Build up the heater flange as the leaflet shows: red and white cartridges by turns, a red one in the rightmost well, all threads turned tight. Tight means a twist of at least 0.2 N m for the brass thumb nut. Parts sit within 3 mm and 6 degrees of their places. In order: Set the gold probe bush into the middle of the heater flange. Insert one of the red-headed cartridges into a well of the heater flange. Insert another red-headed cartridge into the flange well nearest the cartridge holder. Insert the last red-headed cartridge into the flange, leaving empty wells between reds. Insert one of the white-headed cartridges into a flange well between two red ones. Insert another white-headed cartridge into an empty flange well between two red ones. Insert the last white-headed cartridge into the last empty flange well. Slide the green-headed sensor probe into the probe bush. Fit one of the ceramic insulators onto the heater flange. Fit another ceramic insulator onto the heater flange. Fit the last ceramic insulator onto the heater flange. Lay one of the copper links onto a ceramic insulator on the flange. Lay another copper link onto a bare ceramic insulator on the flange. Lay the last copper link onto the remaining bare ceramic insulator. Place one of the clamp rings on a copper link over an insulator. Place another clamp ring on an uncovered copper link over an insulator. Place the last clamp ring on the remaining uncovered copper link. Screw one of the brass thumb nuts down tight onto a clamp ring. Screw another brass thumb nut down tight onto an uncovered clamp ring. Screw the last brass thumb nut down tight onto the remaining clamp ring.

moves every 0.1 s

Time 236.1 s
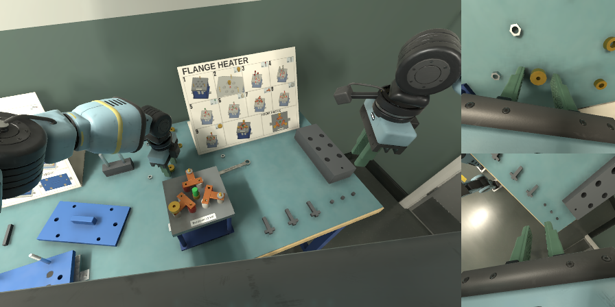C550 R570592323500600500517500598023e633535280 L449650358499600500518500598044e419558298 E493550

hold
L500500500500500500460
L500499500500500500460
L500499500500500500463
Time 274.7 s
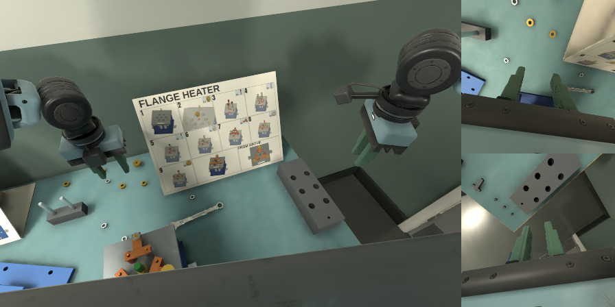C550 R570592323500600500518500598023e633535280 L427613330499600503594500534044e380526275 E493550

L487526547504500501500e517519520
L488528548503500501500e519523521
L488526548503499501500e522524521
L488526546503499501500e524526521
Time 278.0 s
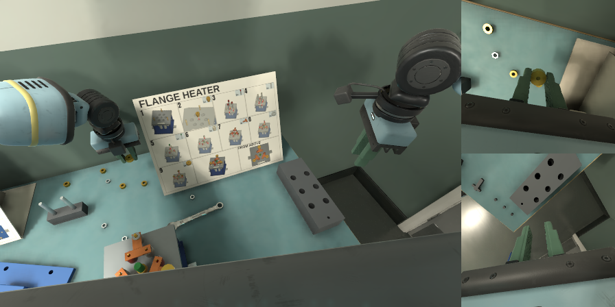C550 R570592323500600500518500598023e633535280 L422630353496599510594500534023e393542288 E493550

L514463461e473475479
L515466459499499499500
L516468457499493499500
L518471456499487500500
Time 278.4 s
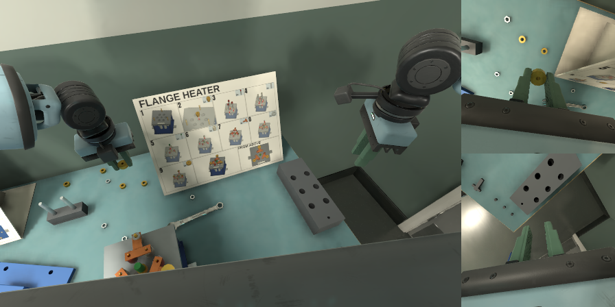C550 R570592323500600500518500598023e633535280 L429615334496599510591500541023e383531279 E493550

L520476454499481500500
L521480453499477500500e495483490
L521483452499474500500e498484493
L522486451499472500500e502485497
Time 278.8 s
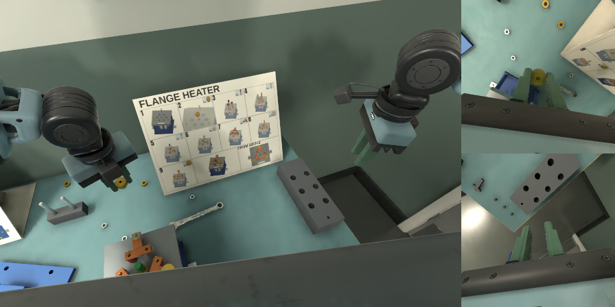C550 R570592323500600500518500598023e633535280 L438607314493599508572500570023e380524274 E493550

L523491451499474500500
L523493454500477500500
L521497461500482500500
L518500467499487500500
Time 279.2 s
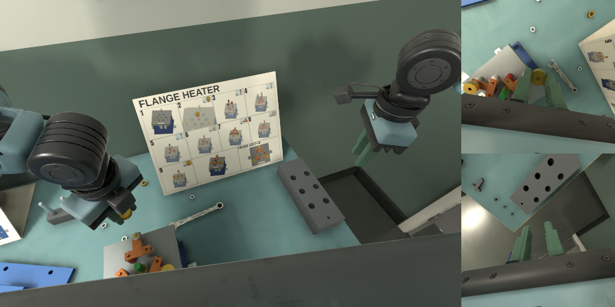C550 R570592323500600500518500598023e633535280 L447604295490599506547499589023e382520275 E493550

L513502475499493500500e510497508
L509502484499497500500
L505501492
hold
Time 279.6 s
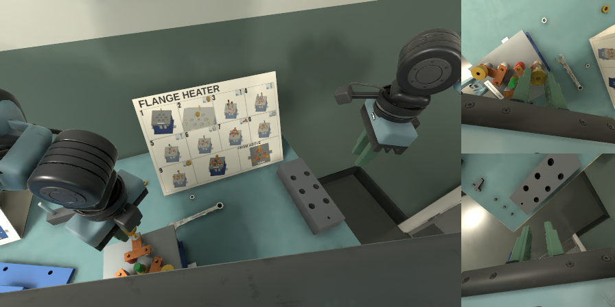C550 R570592323500600500518500598023e633535279 L450605289490599504542500591023e386519278 E493550

hold
hold
L500505500
L500510500
L500510500
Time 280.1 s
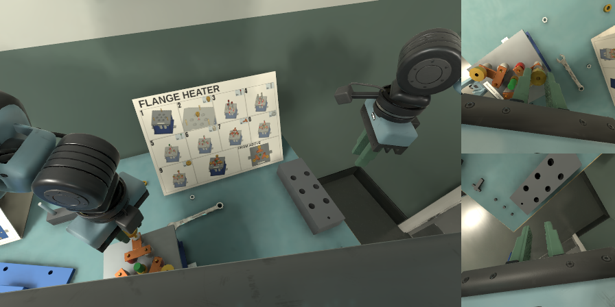C550 R570592323500600500518500598023e633535279 L450607289490599504542501591023e386520279 E493550

L500508500
L501506500
L501504500
L500503500
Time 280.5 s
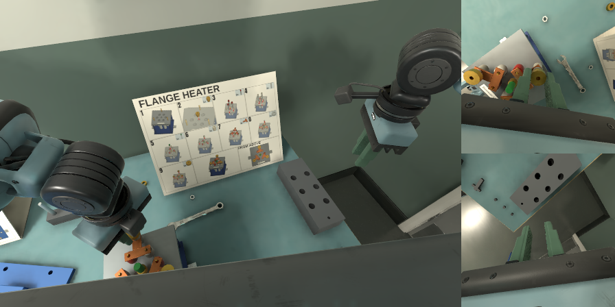C550 R570592323500600500518500598023e633535279 L450610289490599504542500591023e386522280 E493550

L500503500
L500503500
L500503500
L500502500
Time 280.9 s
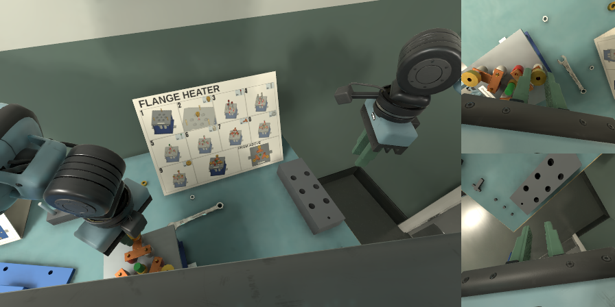C550 R570592323500600500518500598023e633535279 L450611289490599504542500591023e386523280 E493550

hold
hold
L500501500500524499500e499497497
L500501500500549499500
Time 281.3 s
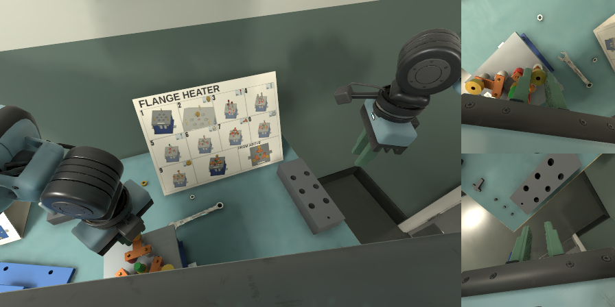C550 R570592323500600500518500598023e633535280 L450611289492599507564500577023e386523280 E493550

L500501500500557500500
L500501500500557500500e494495493
L500501500500556500500
L500501500500555500500e493495492
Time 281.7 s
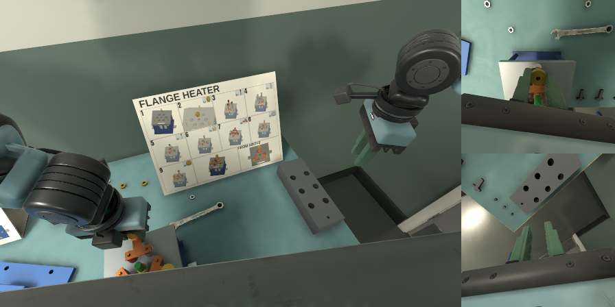C550 R570592323500600500518500598023e632535280 L450612289498599510599500513023e383521277 E493550

L500501500500554500500
L500501500500553500500e494495493
L499501500500552500500
L499501500500550500500
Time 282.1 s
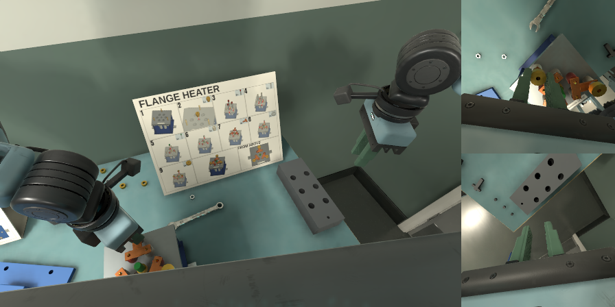C550 R570592323500600500518500598023e632535280 L450612289507600507571500430023e381519274 E493550

L499501500500550500500e499495497
L499501500500550500500
L499501500500549500500
L499501500500550500500e497509500
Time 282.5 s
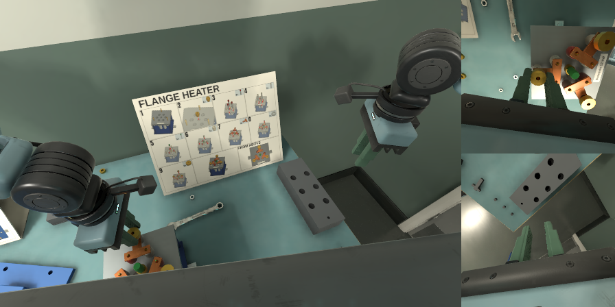C550 R570592323500600500518500598023e632535279 L450611289510600501513500401023e380518272 E493550

L499501500500550500500e493519500
L499501500500550500500
L499501501501551500500e497517503
L499501501501554500500
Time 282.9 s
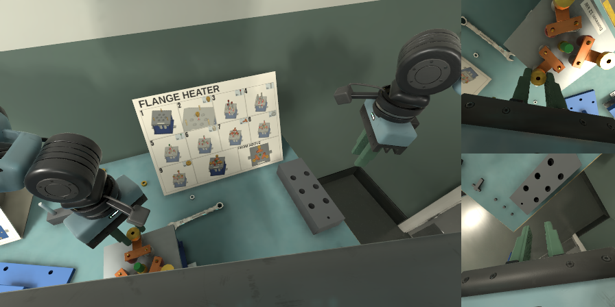C550 R570592323500600500517500598023e632535279 L450611288507600493432500426023e379524273 E493550

L499501501500555500500
L499501501500557500500
L499501501501557500500
L499501501501557500500e510498508
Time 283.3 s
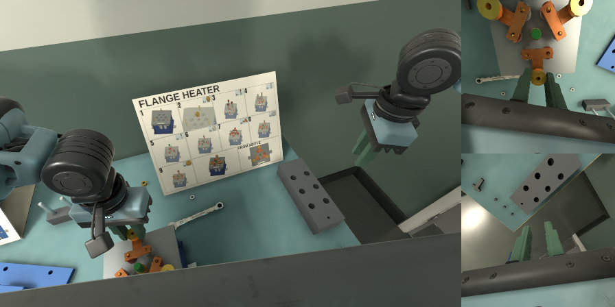C550 R570592323500600500518500598023e633535280 L450611288499600490400500503023e381526277 E493550

L499501501500558500500
L499501501500558500500e509497507
L500501501500558500500
L500501501500557500500e507497505
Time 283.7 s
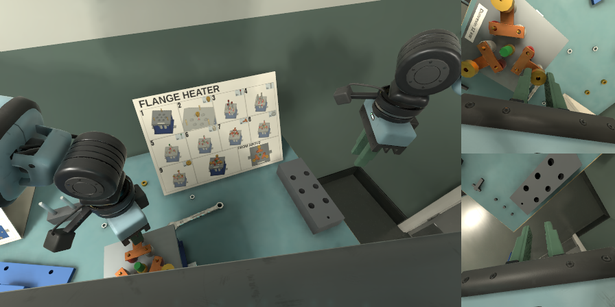C550 R570592323500600500517500598023e632535280 L450612289492599494438500579023e385525280 E493550

L500501501500557499500
L500501501500543500500
L500501501500519500500
hold
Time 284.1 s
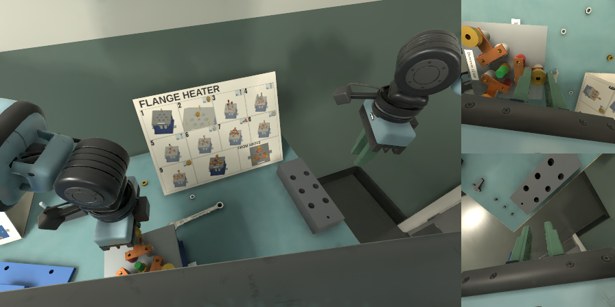C550 R570592323500600500518500598023e632535280 L450612289490599498483500599023e387525281 E493550

hold
L500501501500500500510
L500501501500500500509
hold
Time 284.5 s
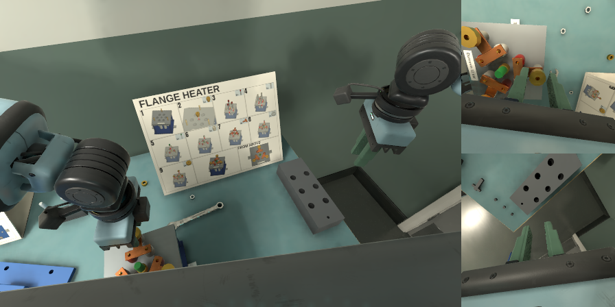C550 R570592323500600500517500598023e632535280 L450612289489599499484500599032e387525281 E493550

hold
L500500500500494499500
L500500500500474499500e498499498
L500500500501454499500
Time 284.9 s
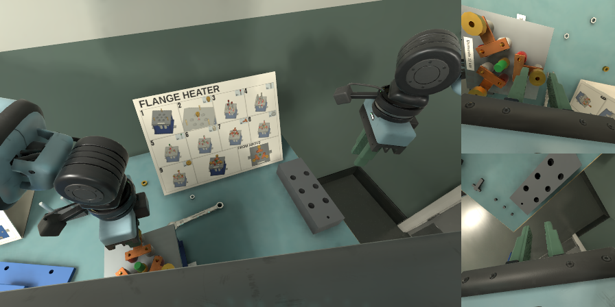C550 R570592323500600500518500598023e632535280 L450612289491600496458500591032e386525281 E493550

L500500500501445499500
L500500499500444499500e493503495
L500500500501445500500
L500500500501445500500
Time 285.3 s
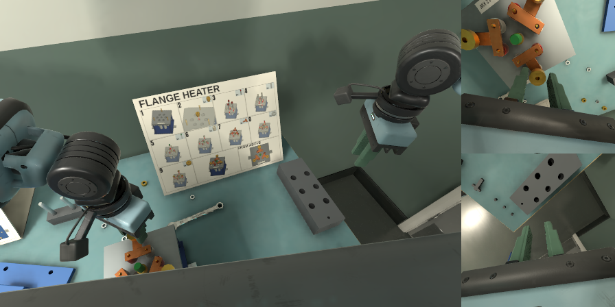C550 R570592323500600500518500598023e633535280 L450612289496600493408499539032e383526278 E493550

L500499500501444500500e492502493
L499500500501444500500
L500500500501445500500e494501494
L500500499501445500500
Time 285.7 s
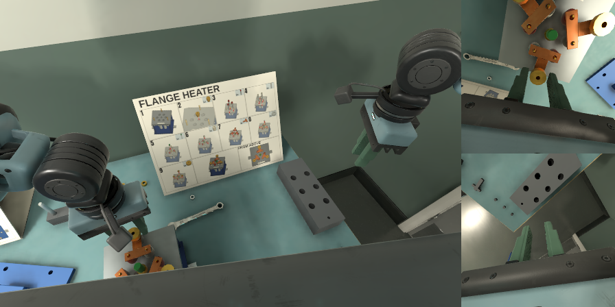C550 R570592323500600500518500598023e633535279 L450612289503600495415500448032e380527275 E493550

L500500500500446501500
L500500500500446501500e498501497
L500501500500446501500
L500500500500447501500e495513497
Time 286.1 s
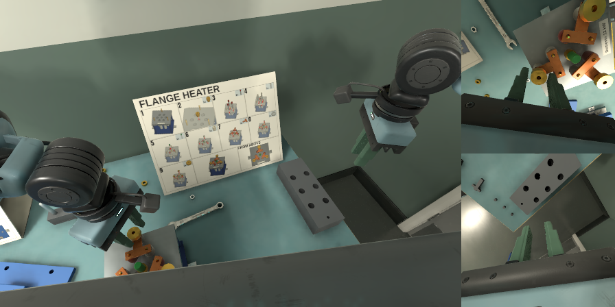C550 R569592323500600500518500598023e632535280 L450612289505600499479500402032e378528274 E493550

L500501499500447501500
L500500500500446501500
L501500500500446501500
L501500499499446501500e503501503
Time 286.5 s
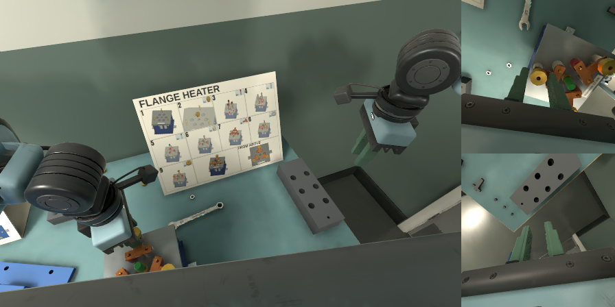C550 R570592323500600500518500598023e632535280 L450612289503600502557500418032e377533274 E493550

L500500500499444501500
L500500501499443501500
L500501500499444500500e502504503
L500500500499445500500
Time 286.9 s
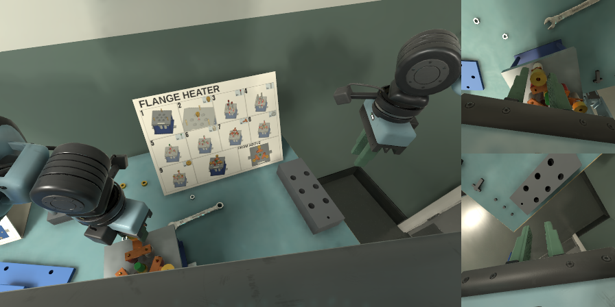C550 R570592323500600500517500598023e633535280 L450612289500600502599500489032e378534275 E493550

L500500500499445500500
L500499500499444500500e501503501
L500500500499444500500
L500500500500446499500
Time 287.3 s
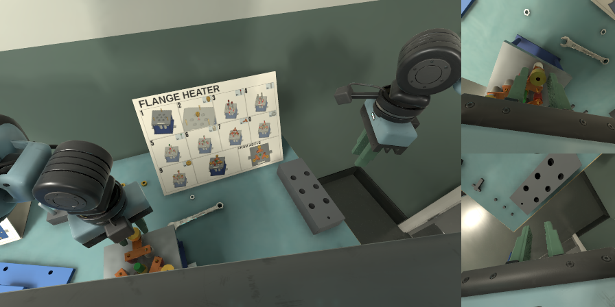C550 R570592323500600500518500598023e633535279 L450612289499600501575500566032e378535275 E493550

L500500500500463499500
hold
L501500500500497500500e502496501
hold
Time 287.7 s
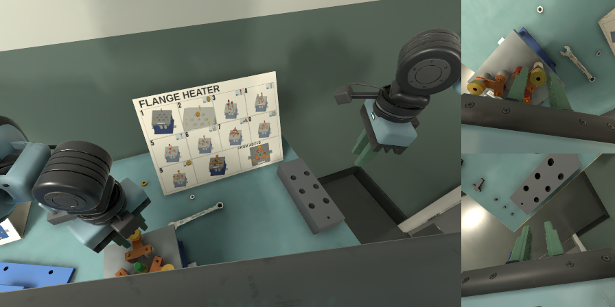C550 R570592323500600500518500598023e633535280 L451612289500600501557500582032e378537275 E493550

L500500501
L499501500499501500468
hold
L500500500500500500500
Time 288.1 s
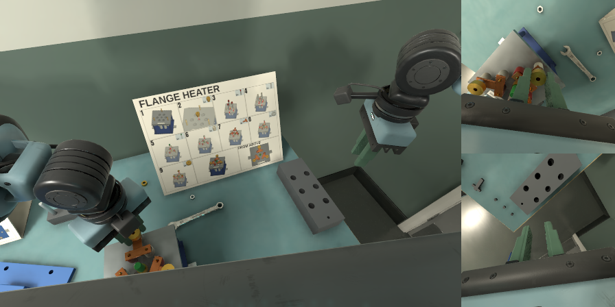C550 R570592323500600500518500598023e633535280 L450612289500600500558500581023e378536275 E493550

hold
L500500500500502500500
L500500500500519500500
L500500500500541500500
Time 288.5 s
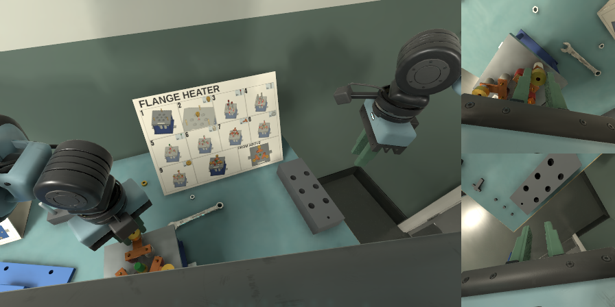C550 R570592323500600500517500598023e633535280 L450612289500600500567500574023e378536275 E493550

L500500500500553500500e501495501
L500500500500555500500
L500500500500555500500
L500500500500556500500e501495501
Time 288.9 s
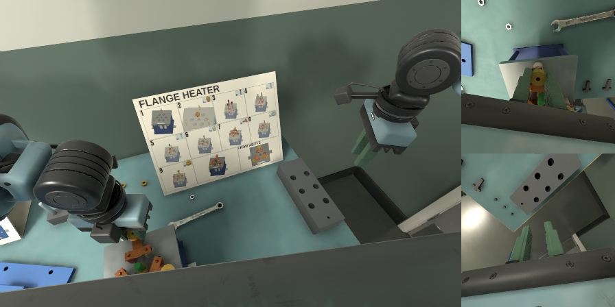C550 R570592323500600500518500598023e633535280 L450612289499600500600501491023e378535275 E493550

L500500500500556500500
L500500500500556500500
L499500500500556499500e499495498
L499500500500556499500
